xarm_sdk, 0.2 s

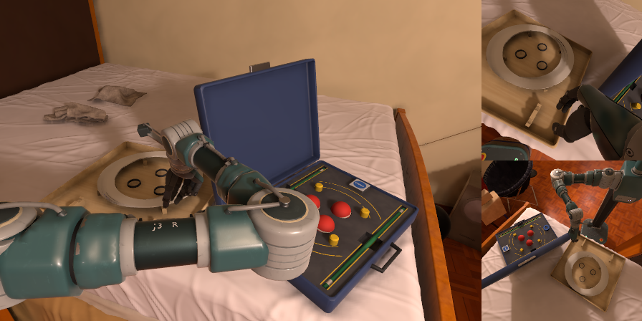R 446 -260 122, -26 34 -91, 90 -25 -35, 27, tips 15 25 124, 23 68 125, 6 68 125, -10 40 66, -21 39 60. Base. Camera -179 -452 648, 85 2 -53, 5 -100 4
arm.set_servo_cartesian([446.2, -260.5, 121.9, -159.0, -14.0, 69.4])
arm.set_gripper_position(242)
arm.move_thumb(14.9, 25.4, 124.2)
arm.move_index(23.5, 67.6, 125.0)
arm.move_middle(6.4, 67.9, 125.2)
arm.move_ring(-9.8, 40.0, 66.1)
arm.move_little(-21.3, 39.0, 59.6)
base.move(0.0, 0.0, 0.0)

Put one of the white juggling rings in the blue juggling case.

arm.set_servo_cartesian([469.8, -220.6, 121.7, -155.2, -13.7, 58.6])
arm.set_gripper_position(243)
arm.move_thumb(15.0, 25.4, 124.0)
arm.move_index(23.5, 67.7, 125.0)
arm.move_middle(6.4, 67.8, 125.1)
arm.move_ring(-9.8, 40.1, 65.8)
arm.move_little(-20.8, 39.2, 59.3)
